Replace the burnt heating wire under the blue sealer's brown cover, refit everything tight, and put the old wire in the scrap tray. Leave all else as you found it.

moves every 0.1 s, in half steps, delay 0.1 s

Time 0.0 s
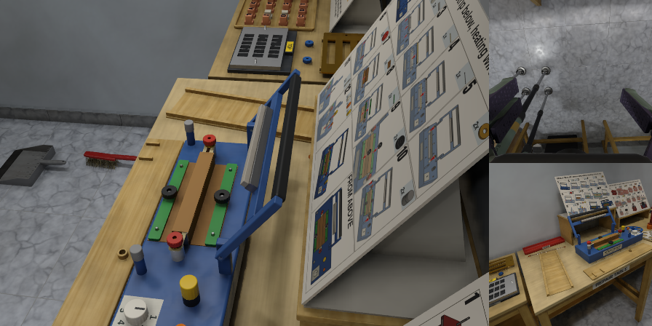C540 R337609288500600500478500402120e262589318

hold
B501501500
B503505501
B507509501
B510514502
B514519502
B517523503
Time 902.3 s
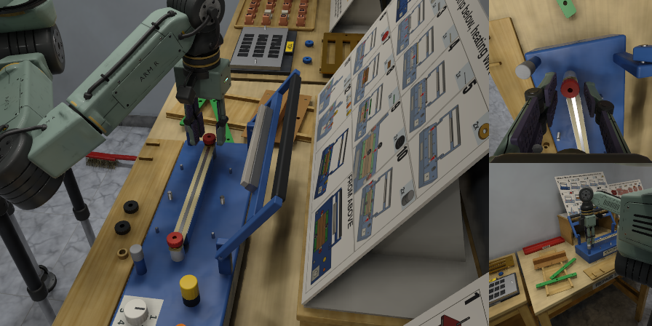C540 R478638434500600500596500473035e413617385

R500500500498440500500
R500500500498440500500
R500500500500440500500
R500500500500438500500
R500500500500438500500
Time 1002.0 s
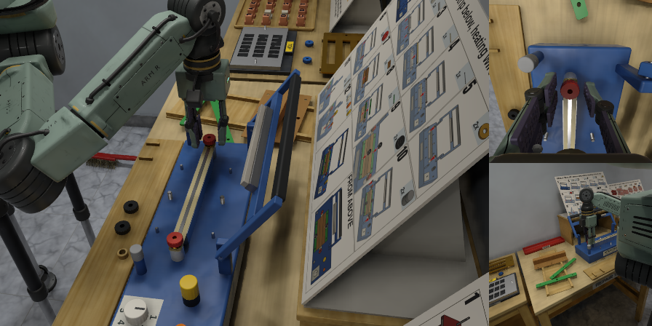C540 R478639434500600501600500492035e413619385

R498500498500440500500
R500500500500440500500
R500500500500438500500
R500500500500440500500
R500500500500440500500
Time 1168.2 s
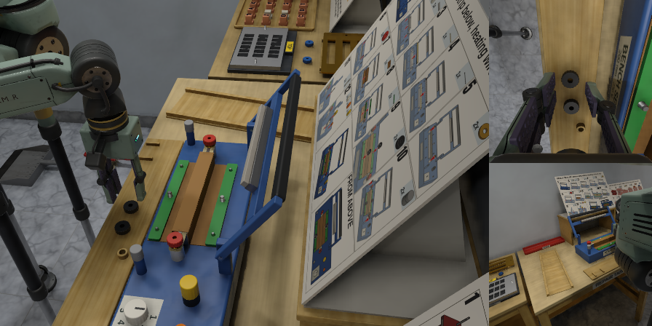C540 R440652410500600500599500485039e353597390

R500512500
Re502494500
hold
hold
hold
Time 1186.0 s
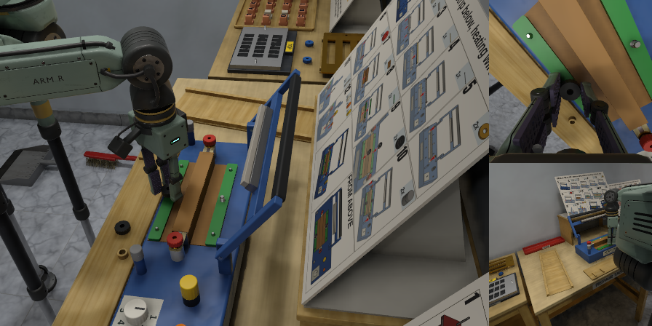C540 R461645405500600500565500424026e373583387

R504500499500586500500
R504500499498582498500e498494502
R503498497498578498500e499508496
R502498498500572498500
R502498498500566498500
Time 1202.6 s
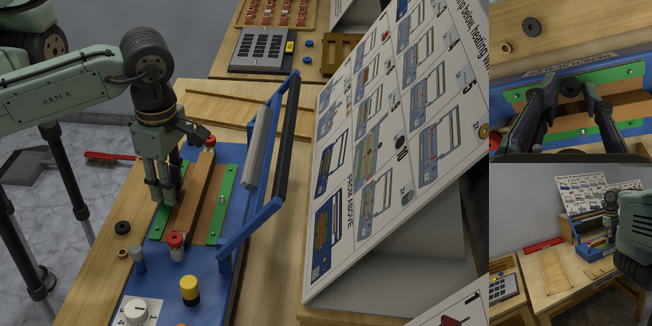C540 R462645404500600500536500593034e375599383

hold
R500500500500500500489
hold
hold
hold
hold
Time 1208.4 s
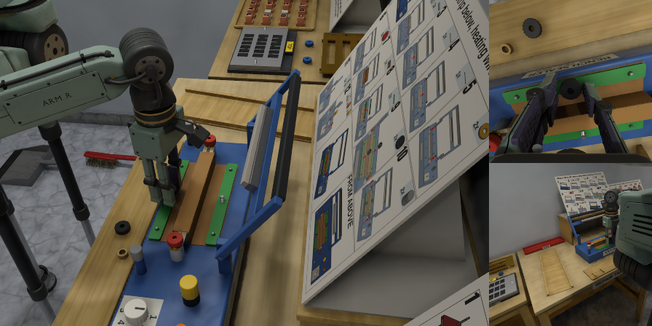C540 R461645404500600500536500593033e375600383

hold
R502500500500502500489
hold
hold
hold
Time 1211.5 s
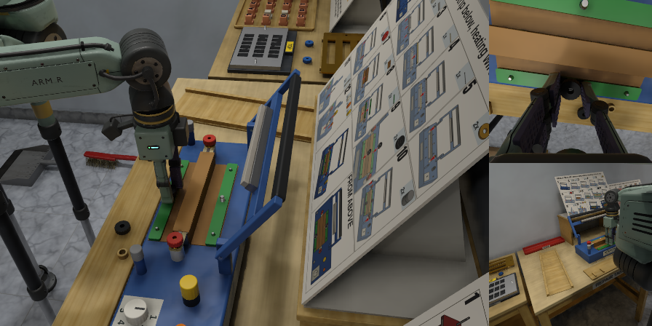C540 R461645405500600500492500400026e372583387

R500498498500538500500
R500498498498514500500
hold
hold
R500498498500498500514
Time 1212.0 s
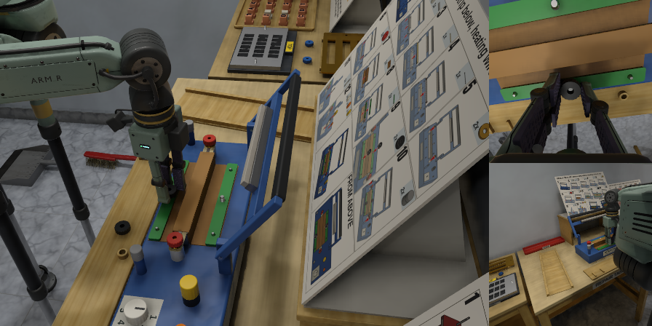C540 R461645405500600500468500405026e372581388

R500498498500498500507
hold
hold
R500500500498494500500
R500500500500468500500
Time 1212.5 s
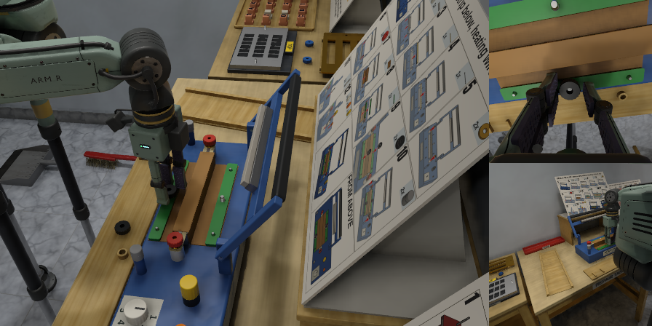C540 R461645404500600500470500405033e372581388

R500500500500440500500e499520494
R500502500500424500500
R500500500500414500500e502528492
R500500500500412500500
R500500500500406500500e504528491
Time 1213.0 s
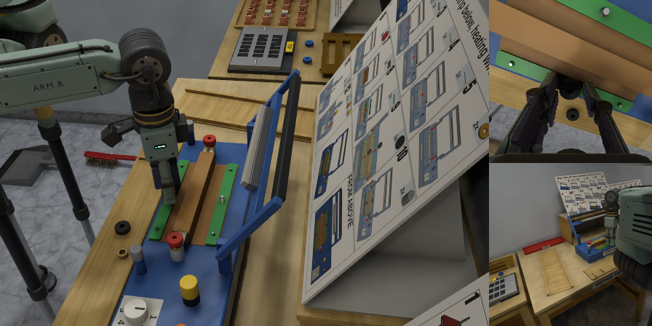C540 R461645404500600500533500405033e372587386

R500500500500404500500
R502500500500400500500e508526493
R502502500500398500500
R500500500498398500500e505526495
R500500502498398500500
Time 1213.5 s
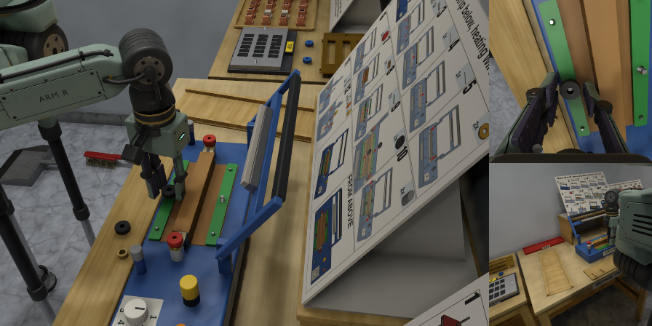C540 R461645404500600501596500470033e374595384

R500500502500402500500e507522495
R500502500500404500500e498492502
R500502500500406500500e497484503
R498500500500406500500
R500500500500414500500e503518497
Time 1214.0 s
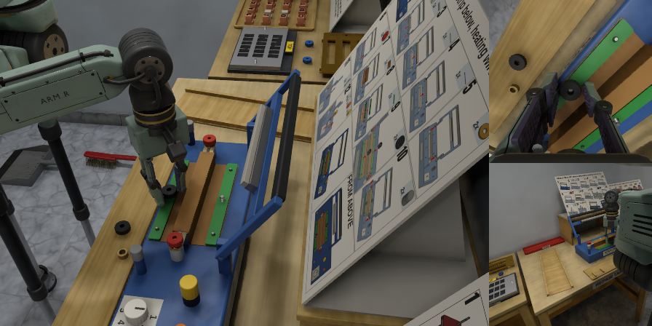C540 R461645405500600500581500559033e374598383

R500502500500420500500e498488502
R500500502500428500500e495478503
R498500500500456500500
R500500500500486500500
R500500500
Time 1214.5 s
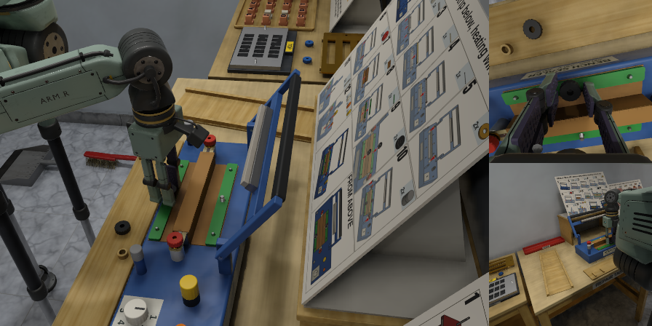C540 R461645405500600500534500594033e374597383

hold
R500500500500502500489
hold
R500500500500500500500
hold
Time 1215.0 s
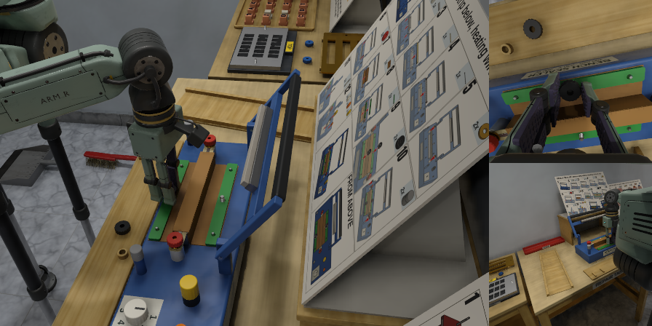C540 R461645405500600500535500594026e374597383

hold
hold
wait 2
R500500500500528500500
R500500500500556500500e497482503
R500500500500570500500
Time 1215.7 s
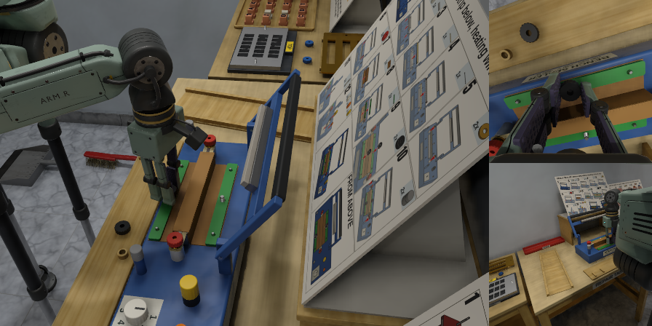C540 R461645405500600500548500588026e374597383

R502500500500576500500e497476505
R502500500500580500500
R502500498500582500500e496474507
R502500498500584500500
R502500498500586500500e498470508
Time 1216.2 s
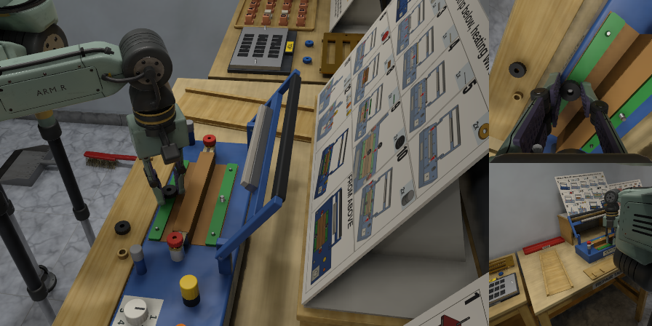C540 R461645405500600501595500532026e373591385

R502500498498590500500
R502500498498590500500e500468510
R500500498500592500500
R501500496500592500500e499488504
R501500496500590500500e502500498
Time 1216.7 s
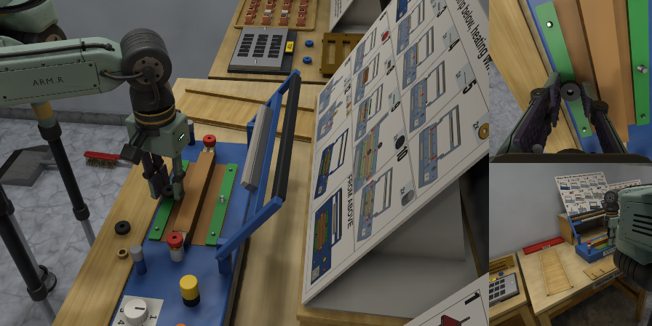C540 R461645405500600500586500450026e372583387

R501500496500590500500
R500500498500588500500e500504498
R498500498500586500500
R498500498500582500500
R498500498500580502500
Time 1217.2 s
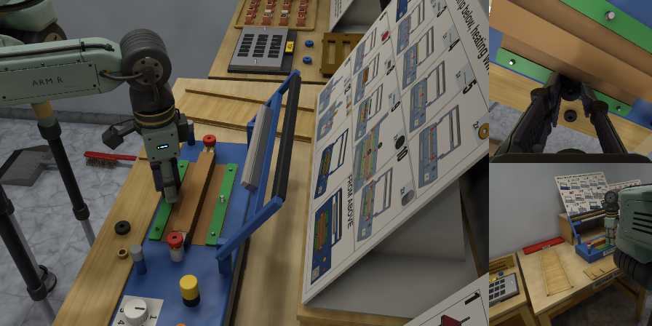C540 R461645405501600500521500402026e372583387

R498500498500572502500e501512496
R498500498500564500500
R498500498500540500500
hold
hold
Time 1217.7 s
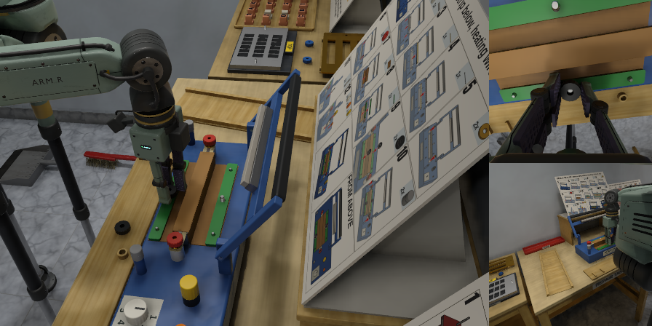C540 R461645404500600500469500405026e372583387

R498500500500500500515
R498500500500500500508
R500500500500498500500
R500500500
R500500500500494500500
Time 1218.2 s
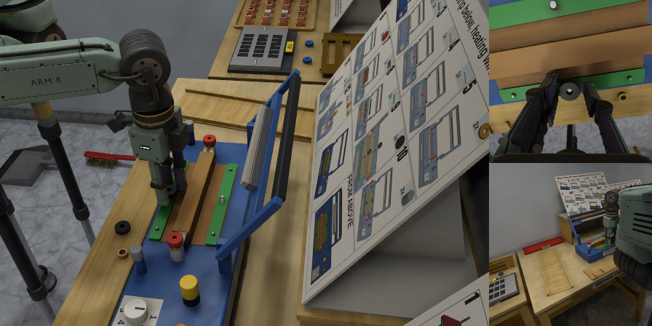C540 R461645404500600500469500405034e372583387

R500498500500468500500
R502498500500438500500
R502500500500422500500e506526491
R500502500500418500500
R500500500500410500500e504528493
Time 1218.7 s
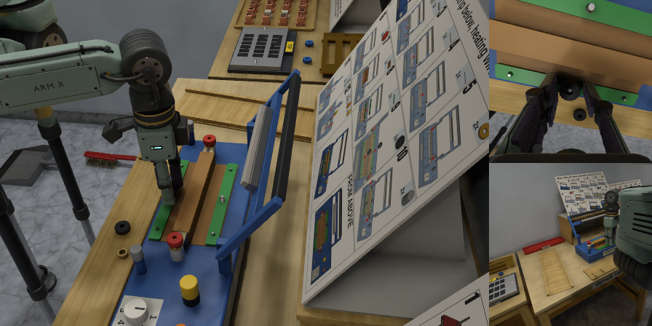C540 R461645404500600500516500401034e373587386

R500500500500406500500
R500498502500404500500e506526493
R500498502498400500500
R500502500498400500500e507524495
R502502500500398500500
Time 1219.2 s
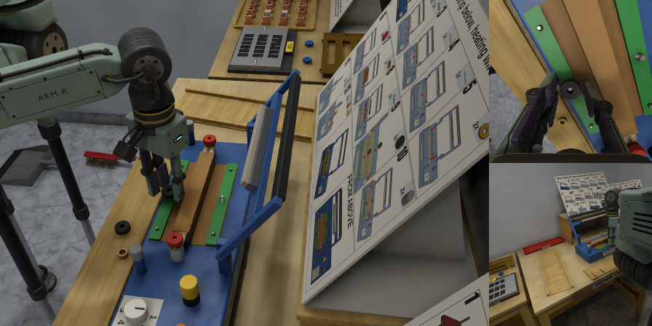C540 R461645405500600500588500452034e374595384

R500500500500400500500e507526495
R500500500500402500500e502498500
R500502500500404500500e498484502
R498500500500406500500
R498500500500408500500e503518497
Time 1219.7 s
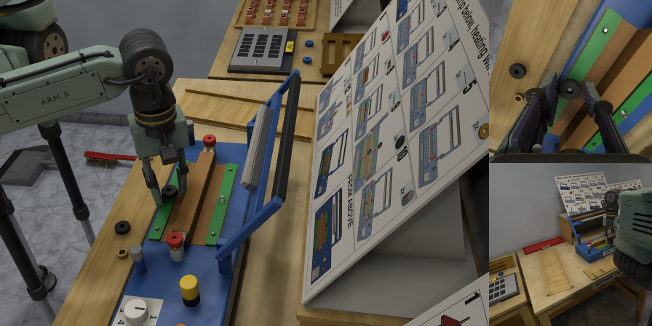C540 R461645404500600500590500543034e375598383

R500500500498412500500e500496502
R500500500498418500500e497482503
R498500500500428500500e498492502
R500500500502456500500
hold
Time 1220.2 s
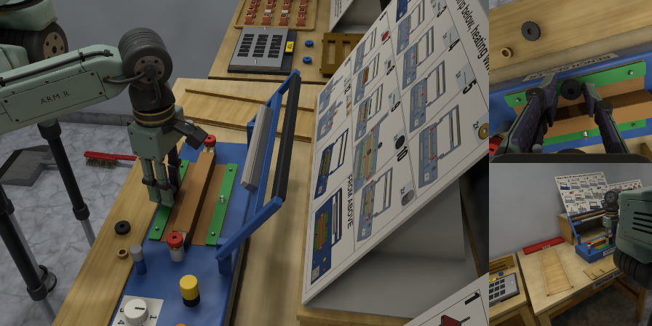C540 R461645404500600500537500593034e374598383

hold
hold
R500500500498500500489
hold
hold
hold
